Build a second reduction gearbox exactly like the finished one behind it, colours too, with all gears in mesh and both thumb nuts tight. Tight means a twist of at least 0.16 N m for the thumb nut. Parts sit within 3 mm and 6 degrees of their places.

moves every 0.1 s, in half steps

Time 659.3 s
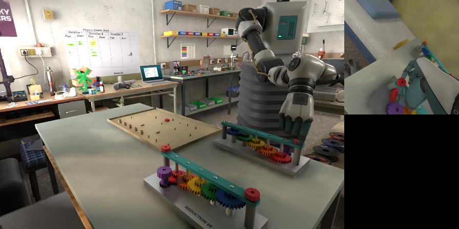C518 R586570382499600500448500414010t514530606i518564608m507545562r490543555l478542551e607530483

R502496504500504500500
R502496504500504500500
Rt507522488i504479487
R502496504500504500500
R502496504500506500500
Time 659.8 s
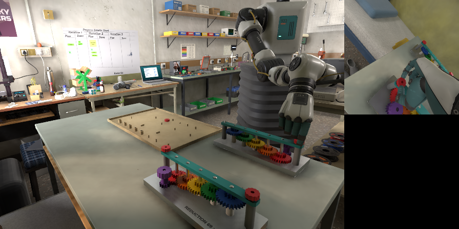C518 R586570383499600501446500416010t515530606i519564608m507545562r490543555l478542551e607529483

hold
hold
R502496504498504501500
hold
R502496504500504500500
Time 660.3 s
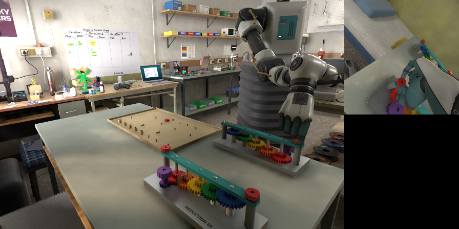C518 R586570383499600500445499417009t515530606i519564608m507545562r490543555l478542551e607529483

R502496504500504500500
R502496504500504500500t508522487
R503496503500504500500
R503496503500504500500
R503496503498504501500
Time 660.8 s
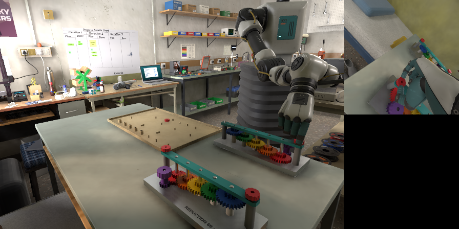C518 R586570383499600501443500418010t516530606i519564608m507545562r490543555l478542551e608529482

R503496503498504501500
R503496503500504500500
R503496501500504500500
R503496501500504500500
R503496503500504500500
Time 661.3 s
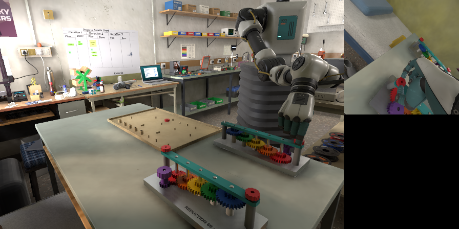C518 R586570383499600501441500420010t516530606i519564608m507545562r490543555l478542551e608529482

R503496503500504500500
R503496501498504501500
R503496501498504501500
R503496503500504500500
R503496501500504500500
